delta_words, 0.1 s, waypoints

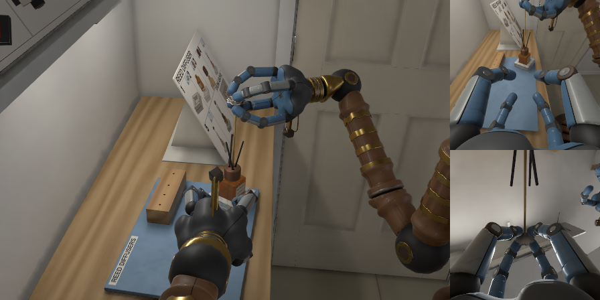R 37 485 984, -94 -2 -35, 26 -71 -66, 23, tips 0 -21 178, 20 0 177, 0 22 177, -23 0 178. L 5 601 717, 10 41 91, 73 -65 21, 60, tips 0 40 179, 40 0 179, 0 -40 179, -40 0 179. Camera 787, 1 53 85, 100 -2 0

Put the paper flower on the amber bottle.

R left 1 down 2 away 1 tipaway 0 close 4t500502499i498500499m499498499r501500500 L away 1 tipnear 1 close 1t500500500i500500500m500500500r500500500
